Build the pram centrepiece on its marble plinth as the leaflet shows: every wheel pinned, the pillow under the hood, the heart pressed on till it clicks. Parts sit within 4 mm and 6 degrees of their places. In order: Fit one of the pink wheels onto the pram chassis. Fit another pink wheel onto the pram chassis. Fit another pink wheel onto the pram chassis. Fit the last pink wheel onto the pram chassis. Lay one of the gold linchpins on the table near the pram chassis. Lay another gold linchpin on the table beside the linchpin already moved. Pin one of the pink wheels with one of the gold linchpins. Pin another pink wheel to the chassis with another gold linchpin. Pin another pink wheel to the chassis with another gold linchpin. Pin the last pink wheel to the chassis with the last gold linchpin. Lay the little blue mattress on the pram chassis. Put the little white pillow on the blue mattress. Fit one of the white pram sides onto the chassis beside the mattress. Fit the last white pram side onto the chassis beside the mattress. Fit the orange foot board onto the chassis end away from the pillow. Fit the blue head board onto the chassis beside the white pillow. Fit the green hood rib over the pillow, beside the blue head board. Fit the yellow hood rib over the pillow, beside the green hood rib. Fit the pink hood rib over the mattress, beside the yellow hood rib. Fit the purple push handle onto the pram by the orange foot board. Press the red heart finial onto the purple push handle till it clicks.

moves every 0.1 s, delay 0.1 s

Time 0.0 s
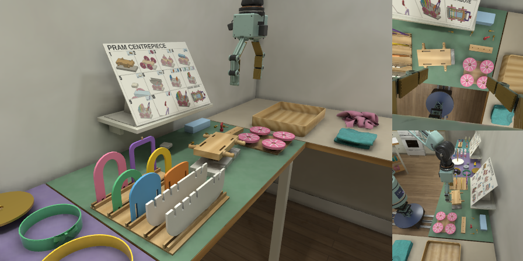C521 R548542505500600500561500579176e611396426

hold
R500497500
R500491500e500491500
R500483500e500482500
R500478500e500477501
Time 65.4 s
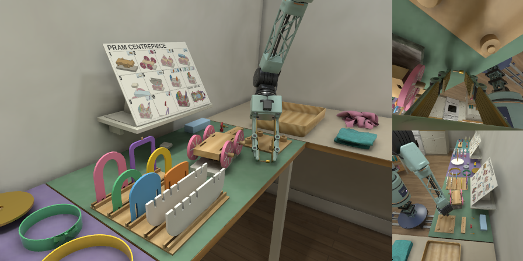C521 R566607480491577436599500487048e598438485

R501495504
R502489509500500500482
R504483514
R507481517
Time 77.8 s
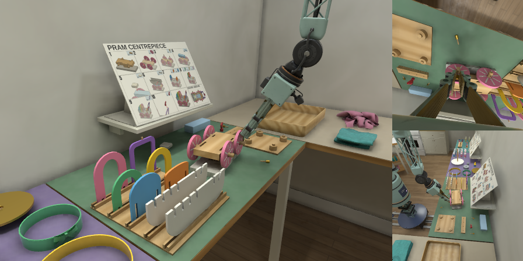C521 R548584483455586524453500412011e597395448

R500500500500500500500
R501498500499500499500
hold
hold
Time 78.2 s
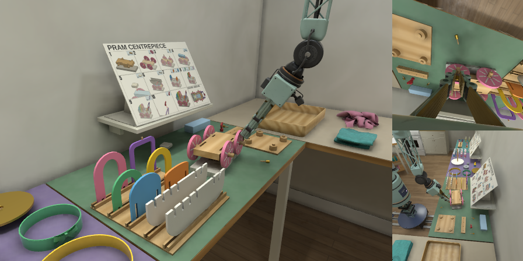C521 R548584483455586524453500412011e597395448

hold
hold
R500498500
R500497500
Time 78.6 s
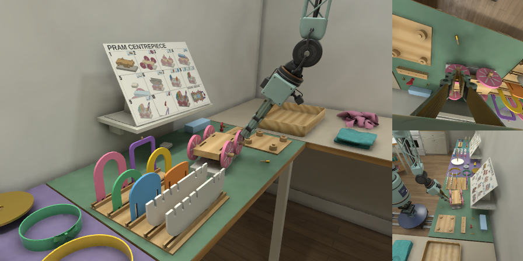C521 R548584483455586523453500412011e597395448

R501496499
R500497500
hold
hold
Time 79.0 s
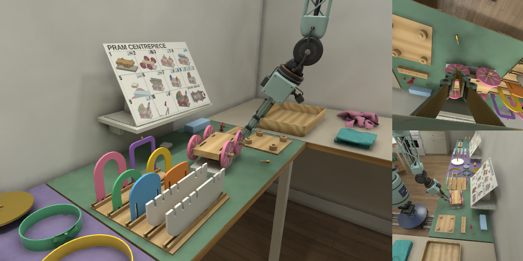C521 R548583483455586524453500412011e598394447

hold
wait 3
R500502500500500499500
R500504500
R500505500
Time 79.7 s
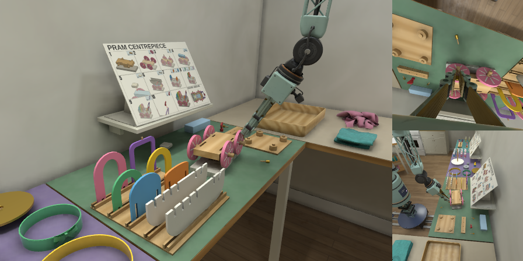C521 R548583483456587523453500412011e597394447

R500505500
R500505499
R500506500
R501507500
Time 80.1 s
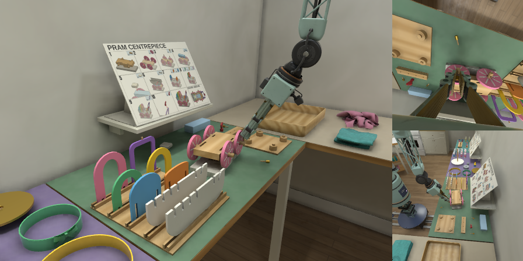C521 R548585483456587524453500412011e596395448

R500500500500500500500
R501499500500500499500
R500499500
hold
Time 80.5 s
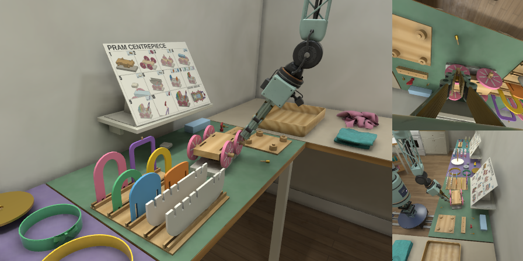C521 R548585483455586524453500412011e596396448

hold
hold
hold
R500501500499500500500
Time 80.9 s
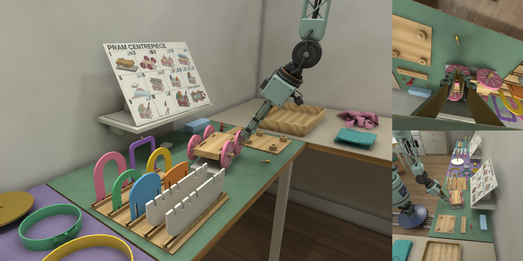C521 R548585483456586524453501412011e596395448

R501502500
R501503500
hold
R500503500
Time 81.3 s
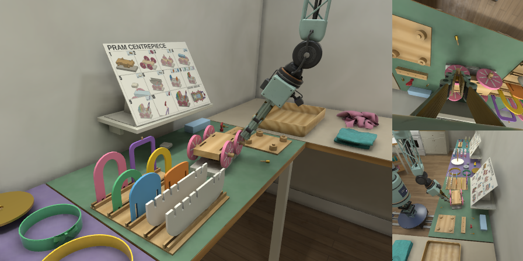C521 R548586483455586524453500412011e596396449

hold
hold
R501503499
hold
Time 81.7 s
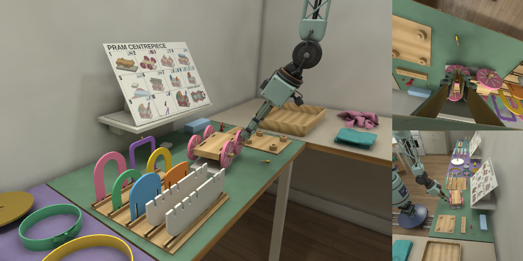C521 R548586483455586524453500412011e596396449

hold
R500503500
hold
hold
